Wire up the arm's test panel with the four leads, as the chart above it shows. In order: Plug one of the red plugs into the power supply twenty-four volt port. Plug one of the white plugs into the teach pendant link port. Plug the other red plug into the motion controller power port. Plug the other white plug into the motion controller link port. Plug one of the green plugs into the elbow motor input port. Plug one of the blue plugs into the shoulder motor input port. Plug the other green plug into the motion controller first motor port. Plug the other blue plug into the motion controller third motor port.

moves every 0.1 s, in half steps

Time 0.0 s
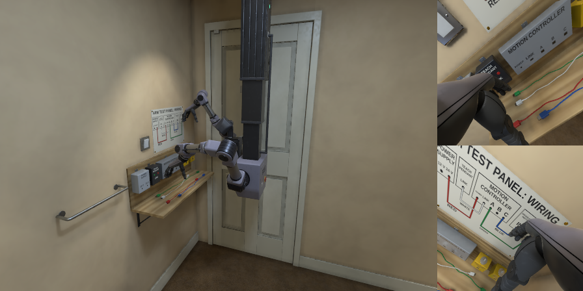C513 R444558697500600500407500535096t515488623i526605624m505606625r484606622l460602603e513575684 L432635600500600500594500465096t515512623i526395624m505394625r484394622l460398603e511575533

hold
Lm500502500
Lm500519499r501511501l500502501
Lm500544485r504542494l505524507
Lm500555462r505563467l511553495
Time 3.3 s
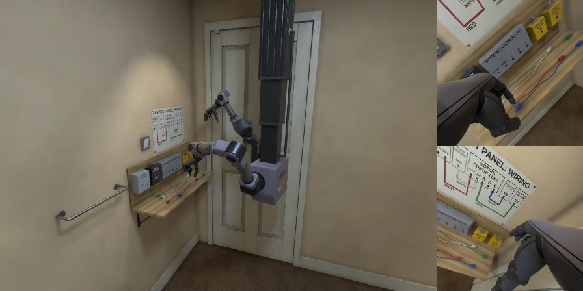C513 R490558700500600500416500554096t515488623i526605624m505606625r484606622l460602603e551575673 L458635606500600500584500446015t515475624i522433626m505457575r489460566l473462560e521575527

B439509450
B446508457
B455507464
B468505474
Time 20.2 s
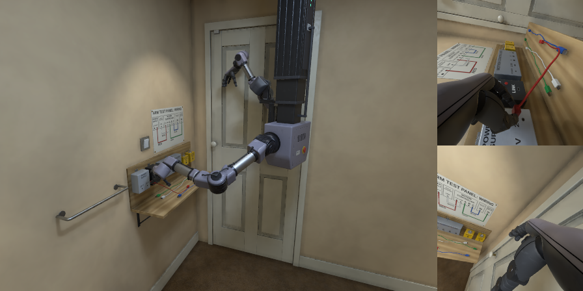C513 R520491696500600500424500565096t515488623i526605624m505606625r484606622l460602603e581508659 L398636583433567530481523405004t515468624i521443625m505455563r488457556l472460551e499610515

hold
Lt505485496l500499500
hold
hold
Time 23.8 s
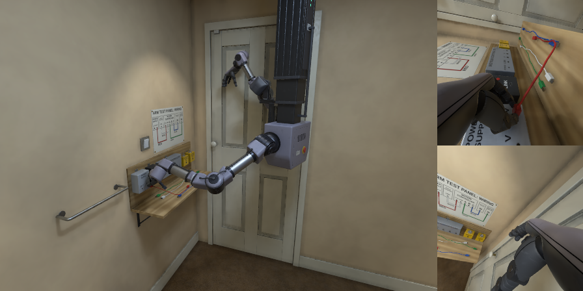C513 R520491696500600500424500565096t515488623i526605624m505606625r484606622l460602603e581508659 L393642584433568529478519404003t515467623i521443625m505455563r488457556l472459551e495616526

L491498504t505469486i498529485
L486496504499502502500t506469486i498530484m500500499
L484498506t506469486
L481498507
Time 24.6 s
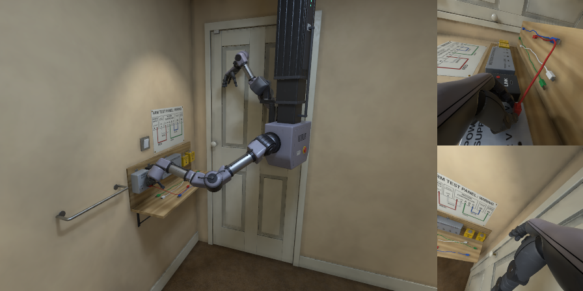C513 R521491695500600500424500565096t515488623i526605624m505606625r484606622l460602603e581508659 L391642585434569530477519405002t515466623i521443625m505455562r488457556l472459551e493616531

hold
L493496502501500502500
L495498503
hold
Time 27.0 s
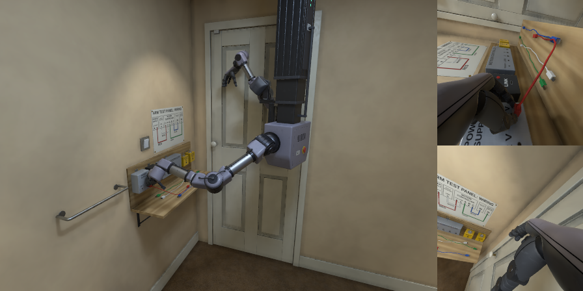C513 R520491696500600500424500565096t515488623i526605624m505606625r484606622l460602603e581508659 L391642585433568530478519404003t513467624i521443626m505455562r488457556l472459551e494616528

hold
L498498499t500500499i500500499
L500496500i500500499
L502490499498494499500t500504500i500496500m500500501
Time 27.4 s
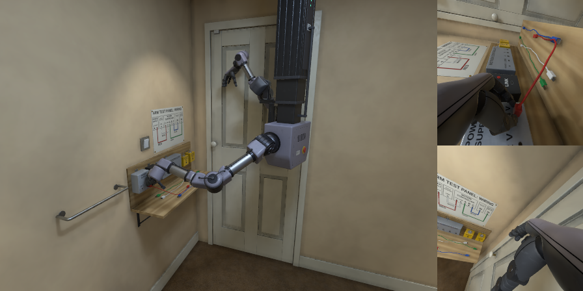C513 R520491696500600500424500565096t515488623i526605624m505606625r484606622l460602603e581508659 L391642585433568530478519405006t513469623i522441625m505455562r488457556l472459551e494616529

L507484498499486498500t501508501i501490500m500501505r500502504l500502504
L513478498499476496500t502507501i501491500m500502507r500501505l500501504
L518472501499468496500t502503501i501495500m500502508r500501505l500501504
L521476506497464497500m500500506r500501506l500501504
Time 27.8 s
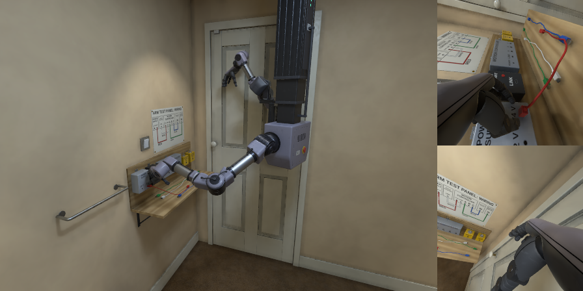C513 R520491696500600500424500565096t515488623i526605624m505606625r484606622l460602603e581508659 L393638584431570518493519402016t515476624i522432625m505457569r488458560l472461555e498616522

L523482513497462497500m500499504l500501504
L522490517499462498500m500499503r500501504l500501503
L522496519499460498500r500501502l500501502
L521504521497460497500
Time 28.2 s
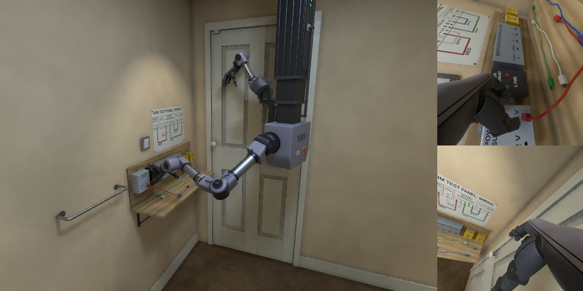C513 R520491696500600500424500565096t515488623i526605624m505606625r484606622l460602603e581508659 L398635586430572498520517403016t515475624i522432625m505457574r489460565l473462559e502623524

L520510523497460497500
L520518523496460499500
L522522525496460499500
L521530529494460498500
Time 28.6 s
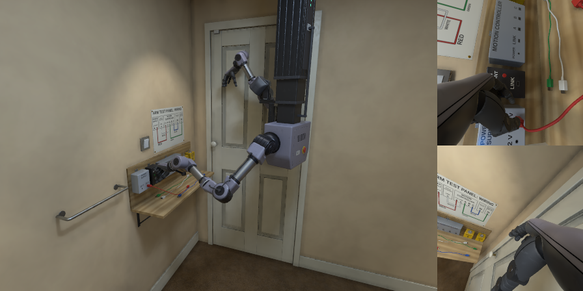C513 R520491696500600500424500565096t515488623i526605624m505606625r484606622l460602603e581508659 L403638590435573477546514413016t515475624i522432625m505456574r489460566l473463560e506636539

L520532531494462498500
L520538533494460500500
L520542533496460501500
L517546534496460501500
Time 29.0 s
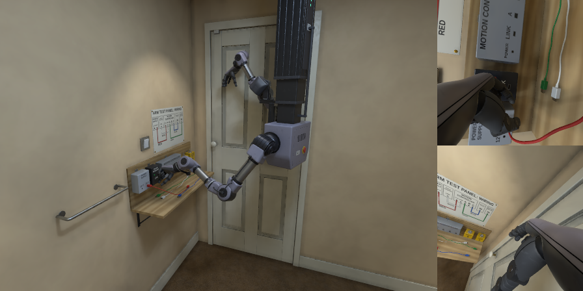C513 R520491696500600500424500565096t515488623i526605624m505606625r484606622l460602603e581508659 L407645595444572459569512428016t515475624i522432625m505456574r489460566l473463560e513645560

L513548533495460503500
L509550534494462505500
L506552535494462505500
L499552533496462505500
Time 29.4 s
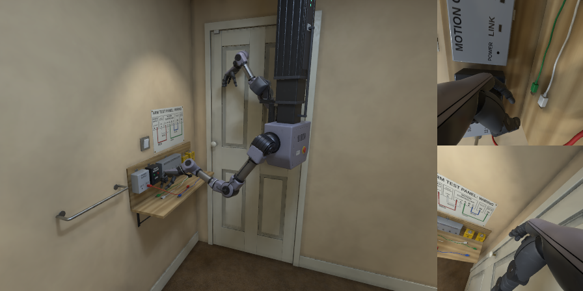C513 R520491696500600500424500565096t515488623i526605624m505606625r484606622l460602603e581508659 L410655601456569443586513450016t515475624i522432625m505456574r489460566l473463560e517647578

L493550531496464505500
L489542524496472505500
L489528518498482506500
L493516508499490502500
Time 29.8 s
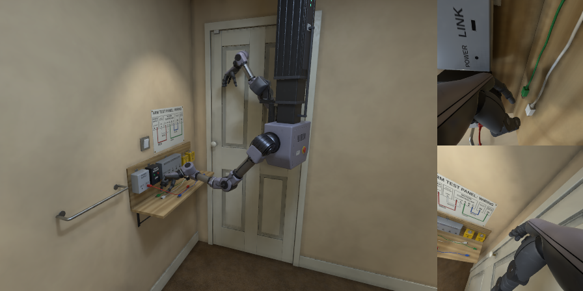C513 R520491696500600500424500565096t515488623i526605624m505606625r484606622l460602603e581508659 L408663606466567434594515468016t515475624i522432625m505456574r489460566l473463560e515642589

hold
L500500500500500500500
hold
hold
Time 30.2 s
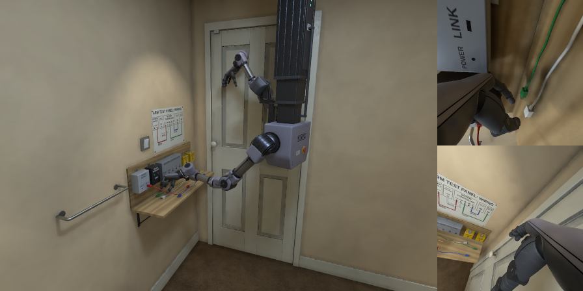C513 R520491696500600500424500565096t515488623i526605624m505606625r484606622l460602603e581508659 L408664607467567433594516470016t515475624i522432625m505456574r489460566l473463560e515641589

L497512495
L494524492
L495530490
L495528494502500501500
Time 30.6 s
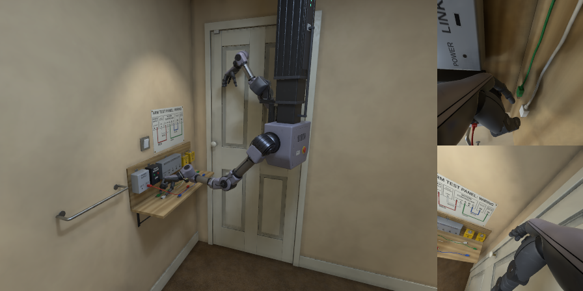C513 R520491696500600500424500565096t515488623i526605624m505606625r484606622l460602603e581508659 L407668605467567433594516470016t515475624i522432625m505456574r489460566l473463560e515642589

L499524498
L499520498
hold
hold
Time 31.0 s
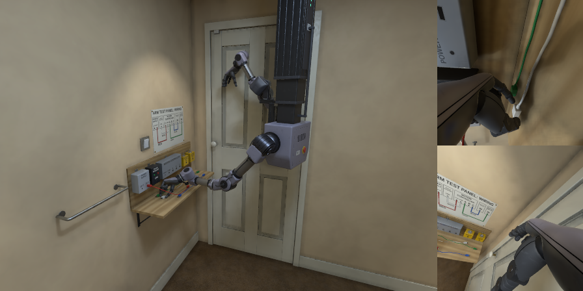C513 R520491696500600500424500565096t515488623i526605624m505606625r484606622l460602603e581508659 L407672605467567433594516470016t515475624i522432625m505456574r489460566l473463560e515642588

L500500500
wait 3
Lt500497500i500502500
Lt500495500i500504500
hold
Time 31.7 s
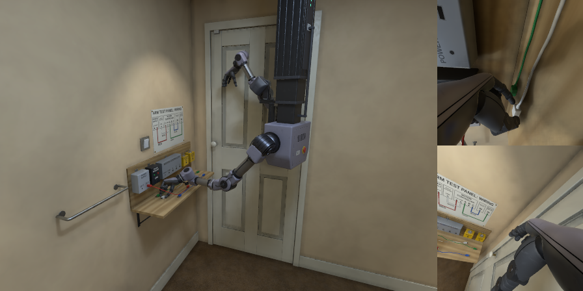C513 R520491696500600500424500565096t515488623i526605624m505606625r484606622l460602603e581508659 L407672605467567434594516470011t515472624i522435625m505456574r489460566l473463560e515642588

Lt500496500i500504500
Lt500496500i500504500
Lt500496500i500504500
Lt500496500i500504500
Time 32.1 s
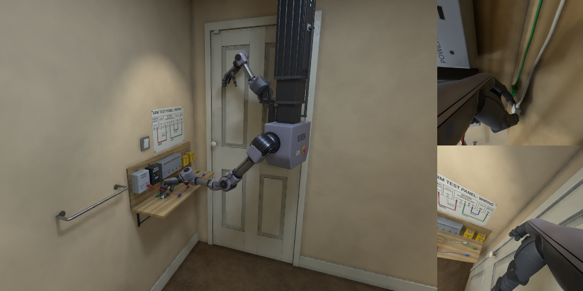C513 R520491696500600500424500565096t515488623i526605624m505606625r484606622l460602603e581508659 L407672605467567434594516470005t515468624i522439625m505456574r489460566l473463560e515642588

Lt500496500i500504500
Lt500497499i500503499
Lt501492497i499508497m500500498r500500498l500500498
Lt502486495i499513494m500500497r500500497
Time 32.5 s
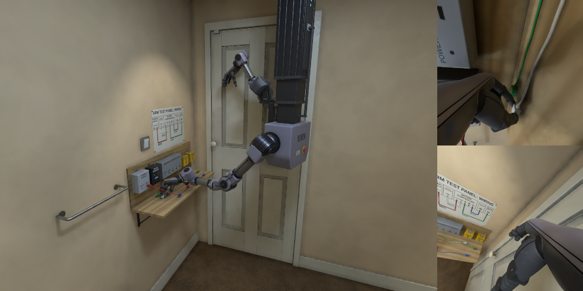C513 R520491696500600500424500565096t515488623i526605624m505606625r484606622l460602603e581508659 L407672605467567434594516470003t515466624i522440625m505456573r489460565l473463559e515642588

Lt502485495i499514494m500500497l500500497
Lm500500497r500500497
Lm500500497r500500497l500500498
Lm500500497l500500498
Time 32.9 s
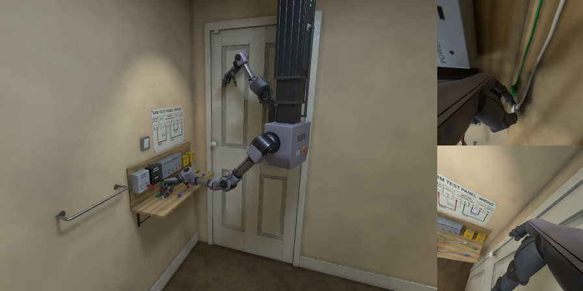C513 R520491696500600500424500565096t515488623i526605624m505606625r484606622l460602603e581508659 L407672605467567434594516470002t513466624i522441625m505456569r489460561l473463556e515642588

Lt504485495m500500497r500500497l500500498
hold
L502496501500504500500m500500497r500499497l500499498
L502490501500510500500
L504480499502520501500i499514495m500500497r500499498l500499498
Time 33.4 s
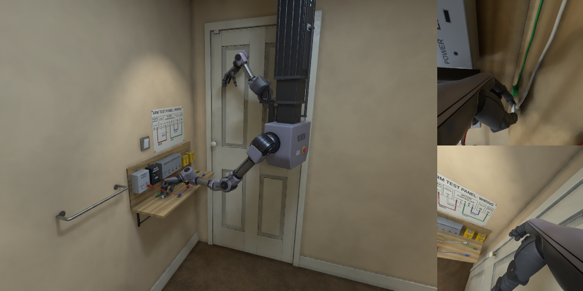C513 R520491696500600500424500565096t515488623i526605624m505606625r484606622l460602603e581508659 L407671605464567435593516466002t514465624i522441625m505456565r488459557l473462553e515643587

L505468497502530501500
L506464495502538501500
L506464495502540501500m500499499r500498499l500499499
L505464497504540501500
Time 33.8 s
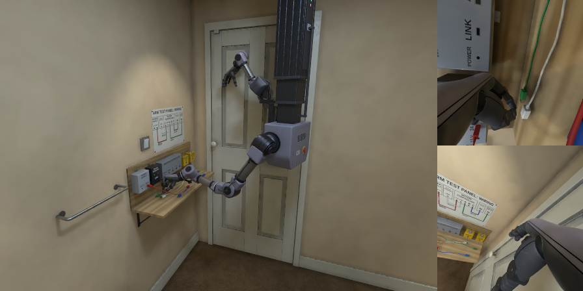C513 R520491696500600500424500565096t515488623i526605624m505606625r484606622l460602603e581508659 L408663605448568448580517443000t515458622i521449622m505456563r488458556l472461552e520648578

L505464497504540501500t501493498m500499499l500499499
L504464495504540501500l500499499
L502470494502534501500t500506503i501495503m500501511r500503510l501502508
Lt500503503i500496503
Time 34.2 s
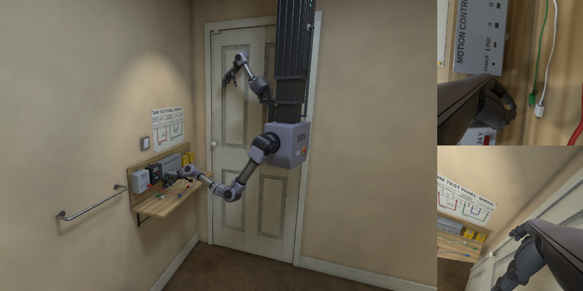C513 R520491695500600500424500565096t515488623i526605624m505606625r484606622l460602603e581508659 L408657604437568464563519425000t515460623i521446624m505457568r489459560l473462555e520650566

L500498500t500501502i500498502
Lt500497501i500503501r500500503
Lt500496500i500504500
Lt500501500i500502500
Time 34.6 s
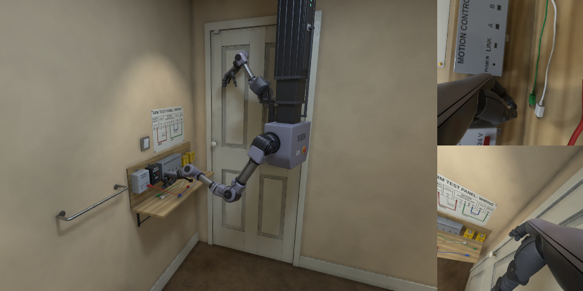C513 R520491696500600500424500565096t515488623i526605624m505606625r484606622l460602603e581508659 L408657605437569464563519425000t515459625i521447626m505456574r489460566l473463559e520650565

L499502502500496500500t500506500i500496500
L499506504500492500500t500509500i501492500
L496512505498482499500t500511500i501489500
L494516507498474499500t500509500i501491500
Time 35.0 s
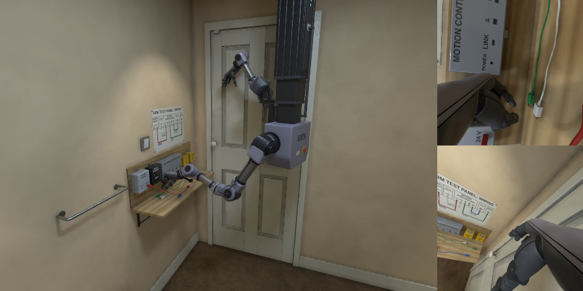C513 R520491696500600500424500565096t515488623i526605624m505606625r484606622l460602603e581508659 L408659605441569458570518431006t515469625i522438626m505456574r489460566l473463559e520649569

L493518508496470499500
L495518509496468501500
L495520509496468501500
L493518508498470499500
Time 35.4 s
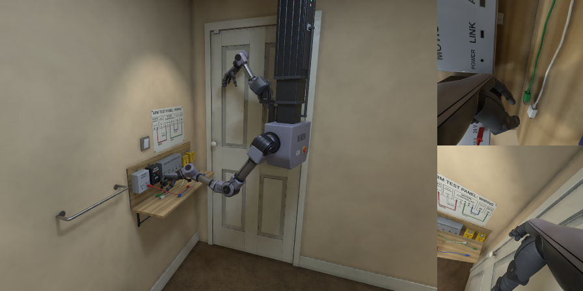C513 R520491696500600500424500565096t515488623i526605624m505606625r484606622l460602603e581508659 L407663606452568444583516447012t515472625i522435626m505456574r489460566l473463559e519647579

L494514507498474499500
L496510505498482499500
L499506504498490499500
hold
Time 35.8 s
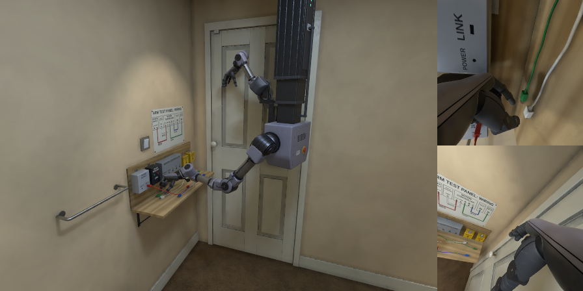C513 R520491696500600500424500565096t515488623i526605624m505606625r484606622l460602603e581508659 L406664607459567438589516457012t515472625i522435626m505456574r489460566l473463559e516644585

hold
hold
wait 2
L497512495500498500500
L495524490499496502500
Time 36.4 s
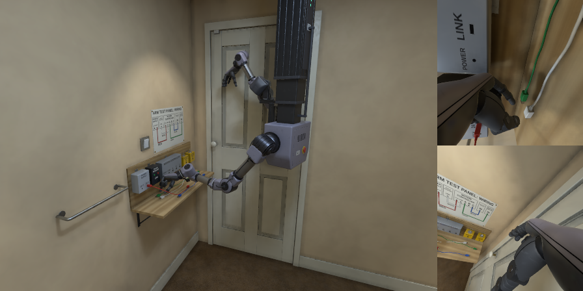C513 R520491696500600500424500565096t515488623i526605624m505606625r484606622l460602603e581508659 L406665607459567438589516458012t515472625i522435626m505456574r489460566l473463559e516644585

L495530490
L497526495500498500500
L499522498
L500518500
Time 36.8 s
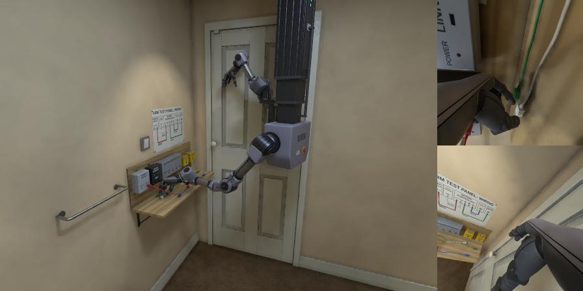C513 R520491696500600500424500565096t515488623i526605624m505606625r484606622l460602603e581508659 L405670605460567437590516460012t515472625i522435626m505456574r489460566l473463559e516644585

L500512500
hold
hold
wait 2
Lt500496500i500502500
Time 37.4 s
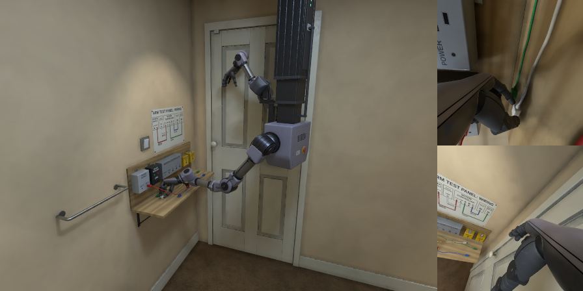C513 R520491696500600500424500565096t515488623i526605624m505606625r484606622l460602603e581508659 L405672605460567437590516459012t515472625i522435626m505456574r489460566l473463559e516644585

Lt500493500i499506500
hold
Lt500494500i499506500
Lt500498499i500502499
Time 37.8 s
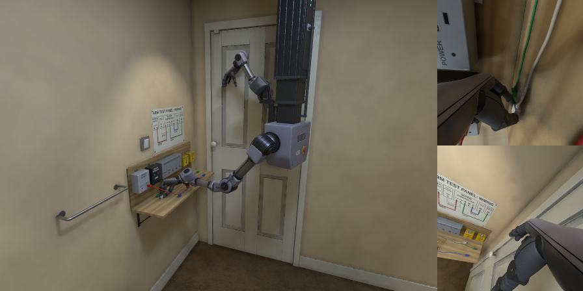C513 R520491696500600500424500565096t515488623i526605624m505606625r484606622l460602603e581508659 L405672605460567437590516459004t515467625i522439626m505456574r489460566l473463559e516644585

Lt501493497i499508497m500500499r500500499
Lt502487496i499513495m500500497r500500497l500500498
Lt502483495i499516494
Lm500500497r500500497l500500497
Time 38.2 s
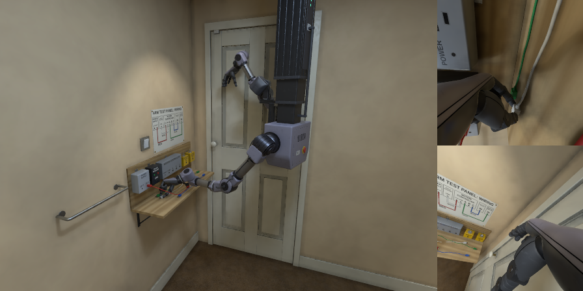C513 R520491696500600500424500565096t515488623i526605624m505606625r484606622l460602603e581508659 L405672605460567437590516459002t514465624i522441625m505456571r489460564l473463558e516644585

Lm500500497r500500497
Lt504485495m500500497l500500498
Lm500500497r500500497l500500498
hold
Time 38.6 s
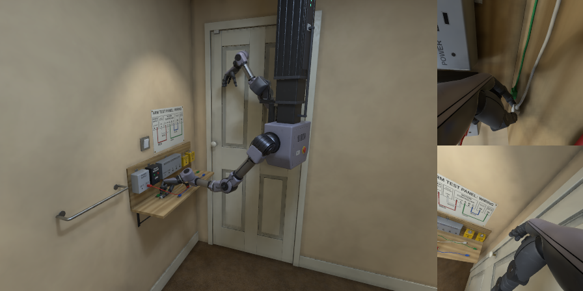C513 R520491696500600500424500565096t515488623i526605624m505606625r484606622l460602603e581508659 L405672605460567437590516459001t513465624i522441625m505456568r489460560l473463555e516644585

Lt505485495m500500497r500499497l500499498
L502492499500506500500
L505484497500514500500i499516494m500500497r500499498l500499498
L507474496502524501500
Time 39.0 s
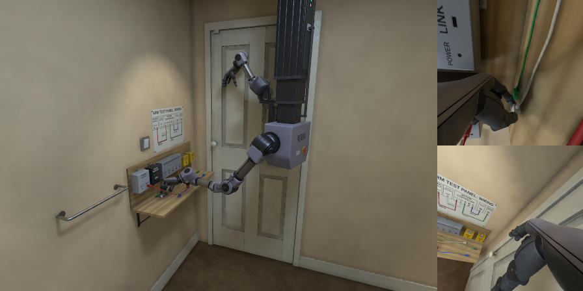C513 R520491696500600500424500565096t515488623i526605624m505606625r484606622l460602603e581508659 L406670605456567440587516454002t514465624i522441626m505456564r488459557l473461553e517645583

L509466496504530499500m500499498r500499499l500499498
L508460494504536499500
L508460494504538499500
L506460493504538501500
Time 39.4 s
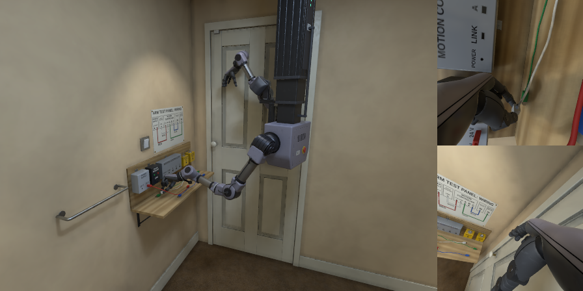C513 R520491696500600500424500565096t515488623i526605624m505606625r484606622l460602603e581508659 L407662605443569456573518433002t514465624i522441626m505455563r488458556l472461551e520649573

L506462493504536501500
L504464493504536499500
L502464492506538500500
L501464490506538502500
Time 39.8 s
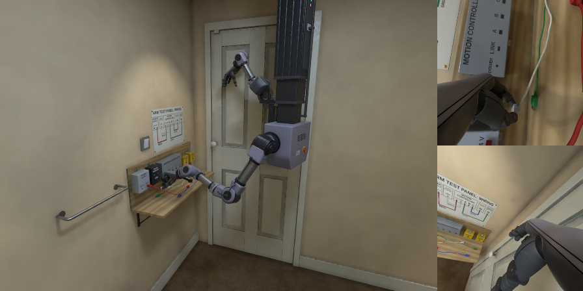C513 R520491696500600500424500565096t515488623i526605624m505606625r484606622l460602603e581508659 L408654604433569474552520417002t514465624i522441626m505455563r488458556l472461551e518649560

L501466490504538501500
L500468492504536499500
L498468491504536499500
L498468491504538501500
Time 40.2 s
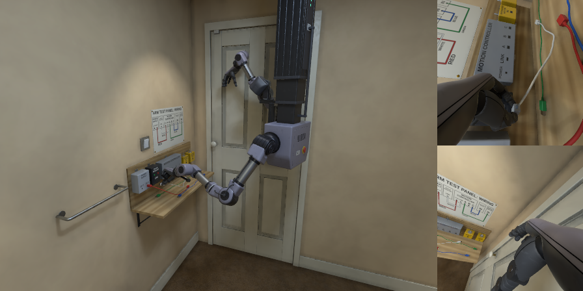C513 R520491696500600500424500565096t515488623i526605624m505606625r484606622l460602603e581508659 L408647603428569494529522407002t514465624i522441626m505455563r488458556l472461551e514644544

L496468491504538501500
L496468493506538500500
L494468492506538500500
L493470494504536499500
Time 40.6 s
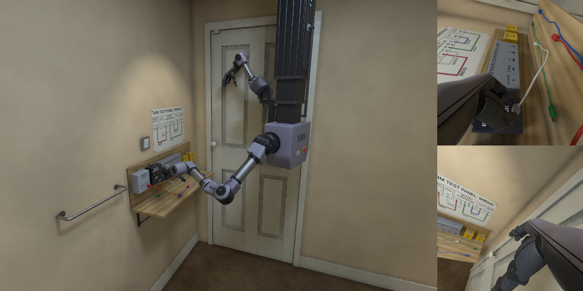C513 R520491696500600500424500565096t515488623i526605624m505606625r484606622l460602603e581508659 L407641603428568516503526403002t514465624i522441626m505455563r488458556l472461551e507633530

L490470497504534501500
L490474499502528501500
L492482498502520499500
L496492499502512499500
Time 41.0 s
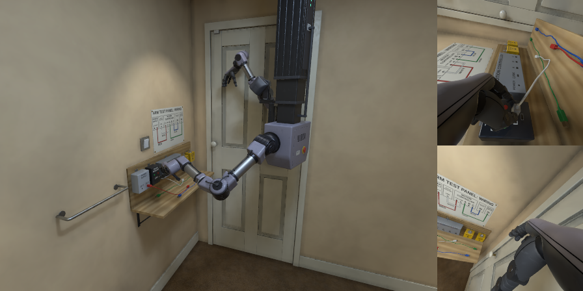C513 R520491696500600500424500565096t515488623i526605624m505606625r484606622l460602603e581508659 L406636604432567530485527405002t514465624i522441626m505455563r488458556l472461551e502624526

hold
hold
hold
Lt505485495r500499499l500499500
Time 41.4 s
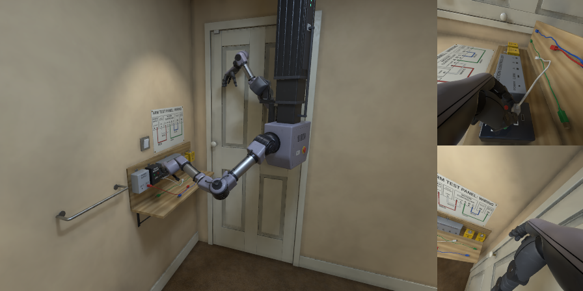C513 R520491696500600500424500565096t515488623i526605624m505606625r484606622l460602603e581508659 L406636604432567531484528405002t514465624i522441626m505455563r488458556l472461551e501624525

hold
hold
hold
hold
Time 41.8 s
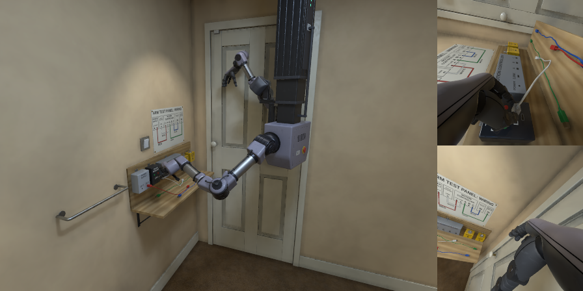C513 R520491696500600500424500565096t515488623i526605624m505606625r484606622l460602603e581508659 L406636604432567531484528405002t515465624i522441626m505455563r488457556l472460551e501624525

hold
hold
L500510500496502499500
L498520499494506500500
L493524502494508500500
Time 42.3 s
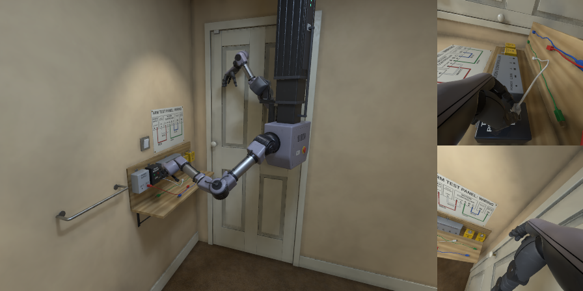C513 R520491696500600500424500565096t515488623i526605624m505606625r484606622l460602603e581508659 L406639604433568530482525405002t515465624i522441626m505455563r488457556l472460551e501624527

L491522502494508500500
L490516505
L491510504
L495508503498500499500
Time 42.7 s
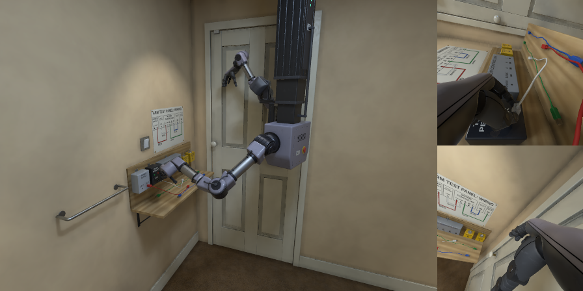C513 R520491696500600500424500565096t515488623i526605624m505606625r484606622l460602603e581508659 L404642604434569531479523405002t515465624i522441626m505455563r488457556l472460551e500625531

hold
L500500500
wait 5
L496500501
L493500502499502502500
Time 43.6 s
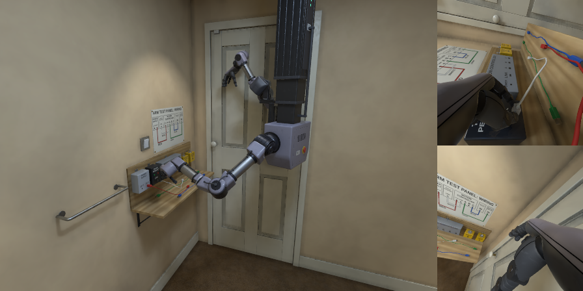C513 R520491696500600500424500565096t515488623i526605624m505606625r484606622l460602603e581508659 L403642604434569530479522405002t515465624i522441626m505455563r488457556l472460551e500626532

L491498504
L491500504
L489500503
L488500505
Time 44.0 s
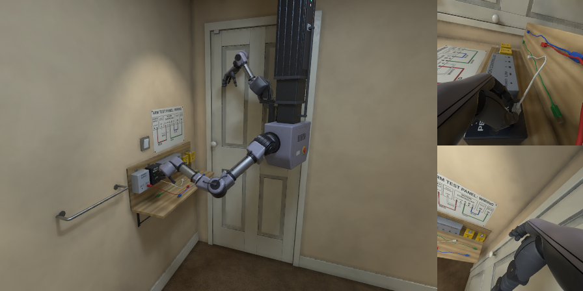C513 R520491696500600500424500565096t515488623i526605624m505606625r484606622l460602603e581508659 L402642605434569531478522405002t516465624i522441626m505455563r488457556l472460551e498626534

L486498506
L500498500
hold
L501500498
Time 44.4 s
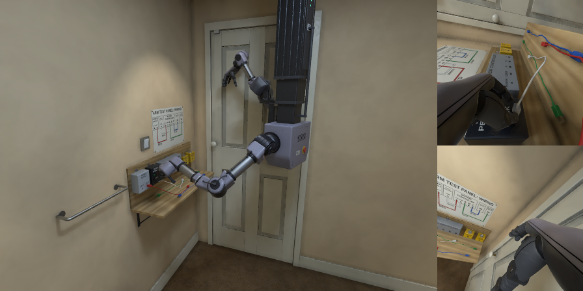C513 R520491696500600500424500565096t515488623i526605624m505606625r484606622l460602603e581508659 L401642605434568531478522405002t515465624i522440626m505455563r488457556l472460551e498626535

hold
hold
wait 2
L498500499499500502500t503481493i499521491
L496502501501502504500t504471487i498530484r500500501
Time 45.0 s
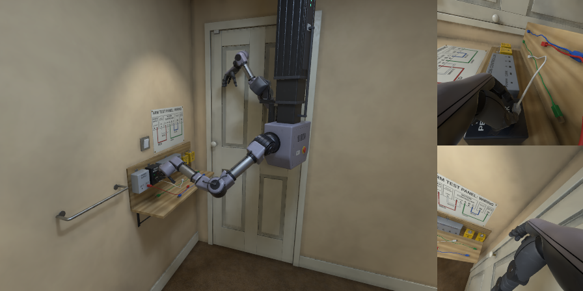C513 R520491696500600500424500565096t515488623i526605624m505606625r484606622l460602603e581508659 L401642605434568531478522405002t515465624i522440626m505455563r488457556l472460551e498626534

L491502502502502507500t504469485i497532482
L487500502502502507500t505468485i497532482
L484498506
L479498506t507468485r500500499
